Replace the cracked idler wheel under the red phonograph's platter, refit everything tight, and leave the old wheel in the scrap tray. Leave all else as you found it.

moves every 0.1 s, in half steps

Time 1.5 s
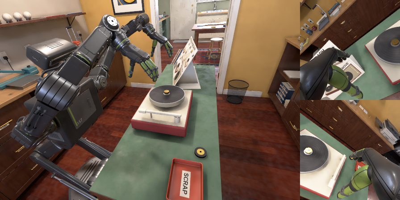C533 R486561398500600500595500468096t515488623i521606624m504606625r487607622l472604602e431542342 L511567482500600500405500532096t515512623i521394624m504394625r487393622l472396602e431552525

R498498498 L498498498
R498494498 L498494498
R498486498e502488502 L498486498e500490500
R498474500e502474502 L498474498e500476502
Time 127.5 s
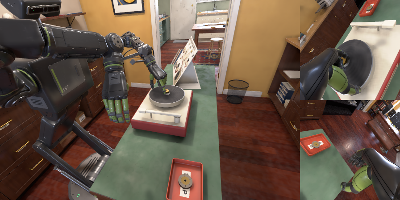C533 R472572352500600500511500401060t515509624i521584625m504584625r487584622l473583611e417504326 L502601438500600500435500576056t515501624i517402625m506456574r490460566l479461559e459549528

L506500521i498513502
L525502519i497509501
L532502516
L532500512i496497499
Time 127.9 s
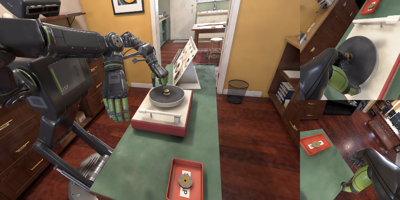C533 R472572352500600500511500401060t515509624i521584625m504584625r487584622l473583611e417504326 L505601443500600499435501576048t515501624i516419627m506456574r490460566l479461559e457549530

L530500504i497491499
L523500494i498488499
L513500484i499488499
L502498480i500491499
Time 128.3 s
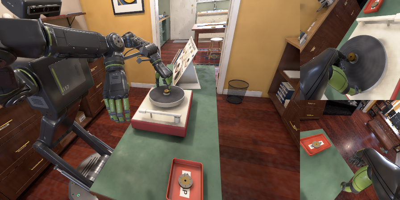C533 R473572352500600500511500401060t515509624i521584625m504584625r487584622l473583611e417504326 L510602441500600500434500575054t515501624i513407625m506456574r490460566l479461559e459549528

L488498479i501494499
L477496481
L472496485i502500500
L468498488i503504501
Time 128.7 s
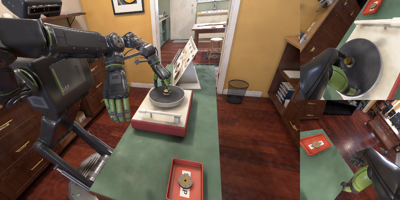C533 R473572352500600500511500401060t515509624i521584625m504584625r487584622l473583611e417504326 L507602438500600500434500575059t515501624i512396623m506456574r490460566l479461559e460549526

L467498494i504508502
L471496505i504512503
R496498501 L479496516i502513503
L490498522i500513502
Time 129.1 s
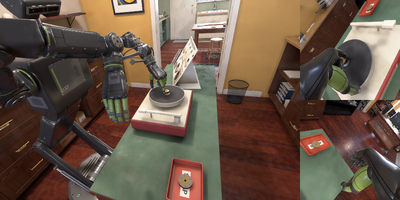C533 R472572352500600500511500401060t515509624i521584625m504584625r487584622l473583611e417504326 L502601439500600500435500576055t515500624i518405625m506456574r490460566l479461559e459549528

L510498520i499510501
L526498515
L530498514i498500500
Re500500500 L530498512i496493500e503492496
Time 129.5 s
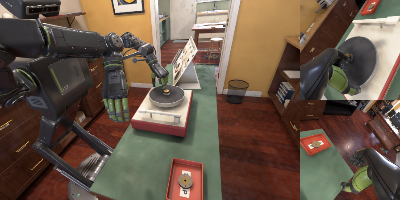C533 R472572352500600500511500401060t515509624i521584625m504584625r487584622l473583611e417504326 L505601442500600500435500576047t515501624i518421626m506456574r490460566l479461559e457549529

L529500506i495487499
L525500495i496484499
L515500483i497483498
L504498476i499487498
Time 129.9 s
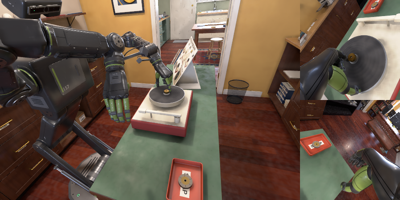C533 R473572352500600500511500401060t515509624i521584625m504584625r487584622l473583611e417504326 L510602442500600499434500575054t515501624i513406626m506456574r490460566l479461559e459548527

L488496479i500493498
L478496486i501501500
L474496489i502505501
L473498491i502508502
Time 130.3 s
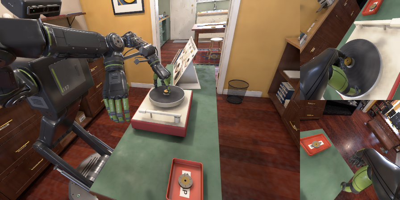C533 R472572352500600500511500401060t515509624i521584625m504584625r487584622l473583611e417504326 L507601438500600500434500575059t515501624i513397623m506456574r490460566l479461559e461548526

L469498494i503511502
L469498502i503513503
L477498516i502515503
L489498524i500513502
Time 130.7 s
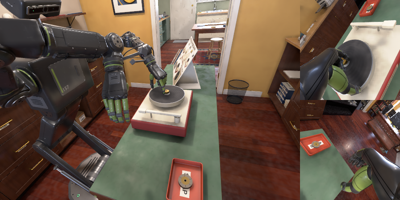C533 R472572352500600500511500401060t515509624i521584625m504584625r487584622l473583611e417504326 L502601438500600500435500576053t515501624i517408626m506456574r490460566l479461559e459549528

L508500520i499508501
L524502515
L528500511i498497500
L529500509i497492499
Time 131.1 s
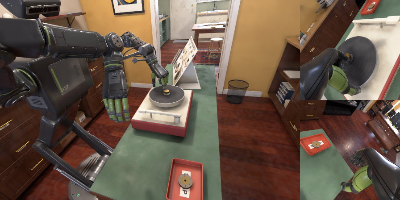C533 R472572352500600500511500401060t515509624i521584625m504584625r487584622l473583611e417504326 L505601442500600500435500576047t515501624i518421627m506456574r490460566l479461559e457549529

L529500506i497486498
L525502495i496482498
L517500483i497482497
L506498477i499484497
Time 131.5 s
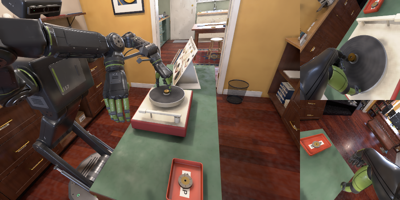C533 R473572352500600500511500401060t515509624i521584625m504584625r487584622l473583611e417504326 L511602441500600500434500575056t515501624i513404624m506456574r490460566l479461559e459549527

L490496480i501495499
L476496485i502502501
L472496489i501506502
L473498491i501507502
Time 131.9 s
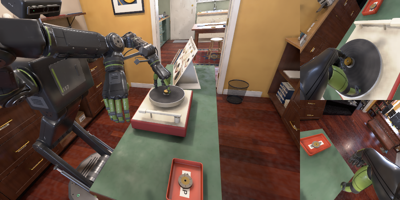C533 R472572352500600500511500401060t515509624i521584625m504584625r487584622l473583611e417504326 L507602438500600500434500575059t515501624i513397623m506456574r490460566l479461559e461549526

L469498494i502510502
L469498504i502513503
L475498516i502514503
L488500522i500514502
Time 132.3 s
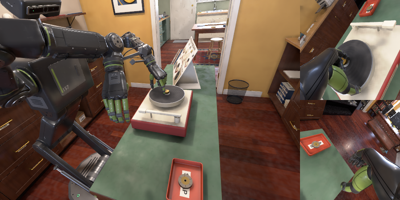C533 R472572352500600500511500401060t515509624i521584625m504584625r487584622l473583611e417504326 L502601438500600500435500576054t515501624i517406626m506456574r490460566l479461559e459549528

L508500522i499511501
L523500517
L528500513i498499500e500494498
L528500511i497494500e503494494
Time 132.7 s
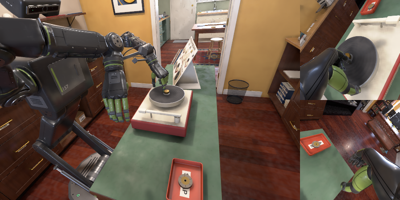C533 R472572352500600500511500401060t515509624i521584625m504584625r487584622l473583611e417504326 L505601442500600500435500576047t515501624i517420627m506456574r490460566l479461559e457549529

L529500506i496488499e508496491
L525500497i497485499
L517500485i497483498
L506500477i499485498
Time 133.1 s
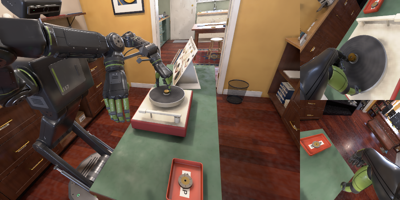C533 R473572352500600500511500401060t515509624i521584625m504584625r487584622l473583611e417504326 L511602441500600500434500575055t515501624i513405625m506456574r490460566l479461559e459548528

L492496478i500492498
L481494482i502500500
L480496478i502504501
L491498474i502506501
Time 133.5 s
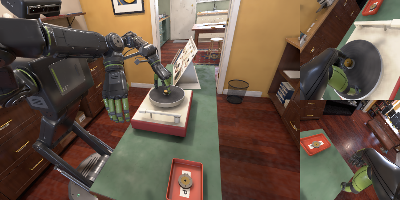C533 R472572352500600500511500401060t515509624i521584625m504584625r487584622l473583611e417504326 L508602436500600500434500575056t515501624i514402625m506456574r490460566l479461559e462548525

L513498476i501506501
L528498481
L518498489
Li500499500
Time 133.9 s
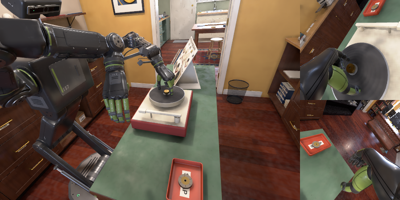C533 R473572352500600500511500401060t515509624i521584625m504584625r487584622l473583611e417504326 L512602433500600500434500575054t515501624i515406625m506456574r490460566l479461559e465548521

Li500499500
hold
hold
L490496512
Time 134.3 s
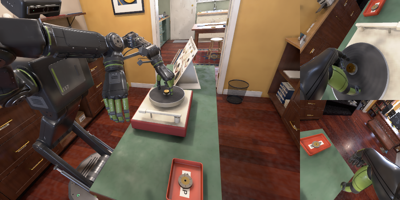C533 R472572352500600500511500401060t515509624i521584625m504584625r487584622l473583611e417504326 L512602433500600500434500575055t515501624i515405625m506456574r490460566l479461559e465548521

L479496523
L470496521
L463498511
L465498504
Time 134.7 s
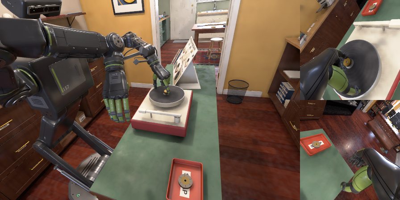C533 R472572352500600500511500401060t515509624i521584625m504584625r487584622l473583611e417504326 L506601437500600500434500575059t515501624i514397623m506456574r490460566l479461559e461549526

L467498504i501509502
L473498513i500512502
L484498521i500513502
L504498521i498512502
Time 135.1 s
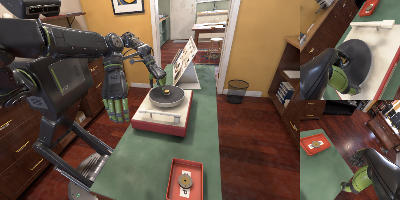C533 R472572352500600500511500401060t515509624i521584625m504584625r487584622l473583611e417504326 L501601439500600500435500576054t515501624i517407625m506456574r490460566l479461559e458549529

L521500518i498508501
L530502516
L532502512i496497499
L530500504i497491499
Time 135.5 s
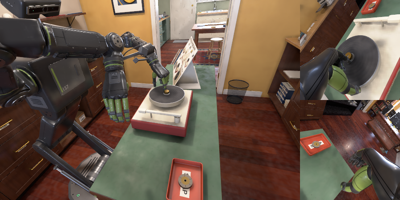C533 R472572353500600500511500401060t515509624i521584625m504584625r487584622l473583611e417504326 L507601443500600500435500576048t515501624i515419626m506456574r490460566l479461559e457549530

L525500497i497487499
L517498487i498486499e513494486
L508498479i500487498e515494486
L492496478i501492499e510494490
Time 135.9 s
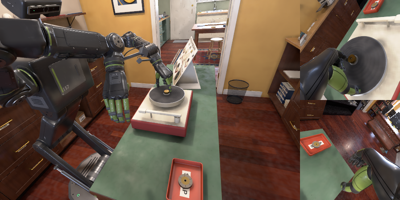C533 R473572352500600500511500401060t515509624i521584625m504584625r487584622l473583611e417504326 L510602440500600500434500575055t515501624i513404625m506456574r490460566l479461559e460548527

L479496484i502497499
L472496487i502502501
L469496490i502506501
L469496494i503510502
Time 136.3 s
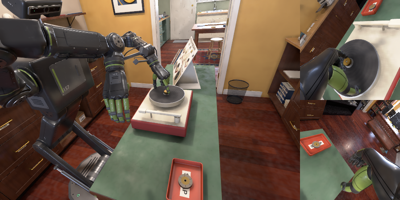C533 R473572352500600500511500401060t515509624i521584625m504584625r487584622l473583611e417504326 L506601437500600500434500575060t515501624i514395623m506456574r490460566l479461559e460548526

L471496503i503513503
L475496514i501515503
L484498521i499514503
L503498519i499509501
